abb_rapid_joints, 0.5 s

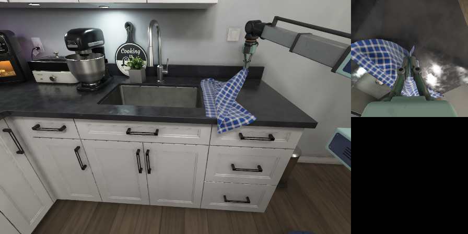R joints -25 101 180 180 -5 -99 64, 794 331 1073, 7 -5 -100, -64 -77 0, 2. Torso joints 656. Base. Camera -342 736 1314, 87 5 -50, 6 -100 1
MoveAbsJ [-25.2,100.8,179.9,179.9,-4.5,-98.5,64.0], vmax, fine, tool0;
g_MoveTo 2.2;
Set_torso [656.3];
Set_base [0.0,0.0,0.0];

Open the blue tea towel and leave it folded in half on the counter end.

MoveAbsJ [-20.6,101.3,201.7,201.7,-7.1,-92.7,38.1], vmax, fine, tool0;
g_MoveTo 0.0;
Set_base [0.0,0.1,0.0];
